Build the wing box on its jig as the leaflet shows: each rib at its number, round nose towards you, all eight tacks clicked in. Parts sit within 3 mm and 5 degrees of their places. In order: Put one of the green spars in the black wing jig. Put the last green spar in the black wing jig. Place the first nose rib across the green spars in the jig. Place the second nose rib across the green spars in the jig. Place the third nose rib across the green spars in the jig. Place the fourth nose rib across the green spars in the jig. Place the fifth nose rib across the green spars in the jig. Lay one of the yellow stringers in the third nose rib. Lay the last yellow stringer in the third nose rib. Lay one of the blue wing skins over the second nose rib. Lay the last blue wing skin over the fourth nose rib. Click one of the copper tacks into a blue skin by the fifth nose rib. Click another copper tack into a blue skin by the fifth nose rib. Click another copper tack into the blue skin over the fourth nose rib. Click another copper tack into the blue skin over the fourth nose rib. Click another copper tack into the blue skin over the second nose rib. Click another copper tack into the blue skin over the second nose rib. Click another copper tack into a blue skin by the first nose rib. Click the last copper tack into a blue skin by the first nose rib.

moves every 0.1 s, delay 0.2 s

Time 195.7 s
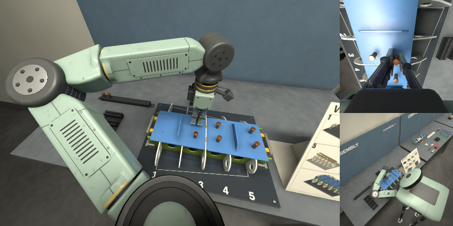C548 R526595328500600500520500598012e439543306 E500549

R500506500
R500508500
hold
hold
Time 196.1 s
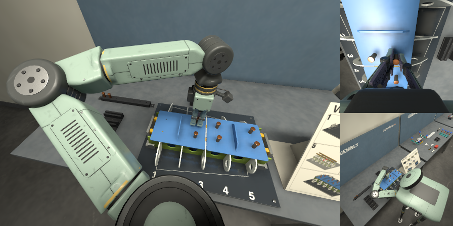C548 R526596328500600500520500598012e439544307 E500549

R500504500
R501500500
R501497500
R502496500
R502496500
hold
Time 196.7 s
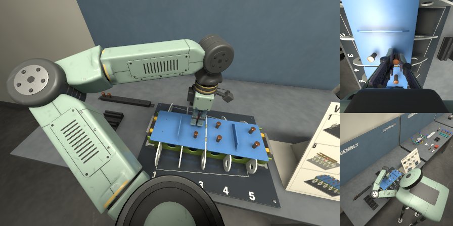C548 R526596328500600500520500598012e439543306 E500549

R500500500
hold
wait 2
R500502500
R500504500
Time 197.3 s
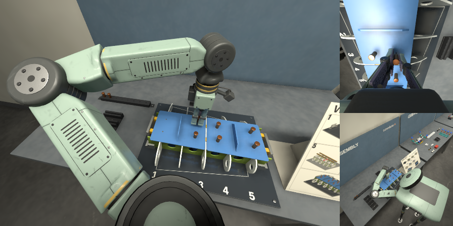C548 R527595328500600500520500598012e439543307 E500549

R500506500
R500506500
R500506500
R500506500
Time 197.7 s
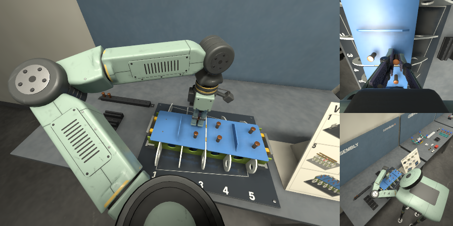C548 R527596328500600500520500598012e439543307 E500549

hold
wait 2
R500501500
R500500500500500500512
hold
